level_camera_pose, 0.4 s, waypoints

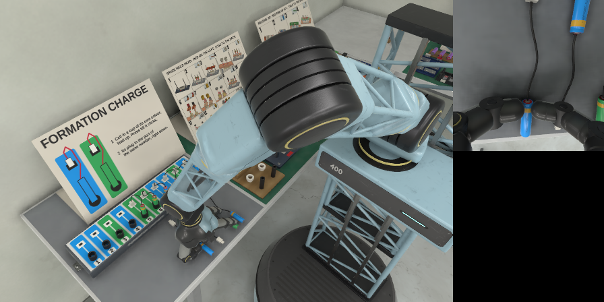R -65 907 524, 11 99 13, 63 -17 76, 7, tips 0 -17 157, 30 113 166, 0 13 159, -30 112 167. Base. Camera 915, 0 70 71, 100 -1 0
R484727381511599513563483576007t500500500i500500500m500500500r500500500 B500500500

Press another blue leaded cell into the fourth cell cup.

R483725381511599513563483576000t500503499i500488507m500497498r500495504
